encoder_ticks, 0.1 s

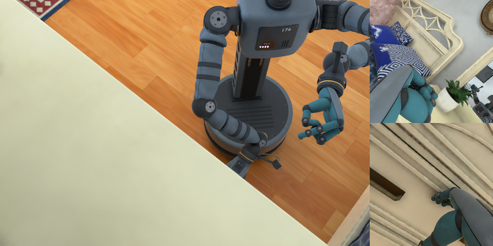R joints 65 17 -119 79 17 -94 136, 507 -176 137, 32 -31 -89, 65 -62 45, 96, tips 15 -13 123, 21 104 125, 4 105 126, -13 106 122, -28 104 102. L joints 126 29 -96 98 -141 46 -18, 553 -49 741, 49 -87 -8, -87 -48 -12, 0, tips 21 -44 80, 18 -47 124, 6 -43 74, -10 -40 66, -22 -38 60. Torso joints 534. Camera 881 -297 1555, -42 -1 -91, 7 100 -5
2792,2244,698,2946,2239,975,3594,96,15,-13,123,21,104,125,4,105,126,-13,106,122,-28,104,102,3483,2381,957,3164,447,2571,1838,0,21,-44,80,18,-47,124,6,-43,74,-10,-40,66,-22,-38,60,534

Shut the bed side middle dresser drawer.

2792,2246,700,2949,2240,976,3593,96,15,-13,123,21,106,124,4,110,124,-13,107,122,-28,104,102,3484,2381,957,3164,447,2572,1838,0,21,-44,80,17,-48,124,6,-43,74,-10,-40,67,-22,-39,61,534
